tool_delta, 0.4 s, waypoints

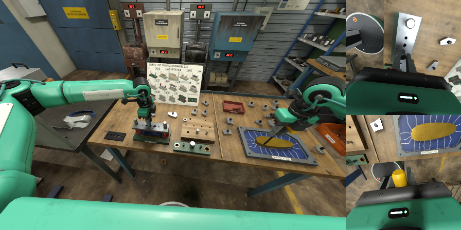R 429 399 279, 0 100 0, 100 0 -7, 19. L -129 474 413, 0 100 -1, 14 1 99, 16. Base. Head 3 46. Camera 617, 0 72 70, 100 0 0

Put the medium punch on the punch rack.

R500500500500500500493 L500499469500500500484 B500500500 E500500
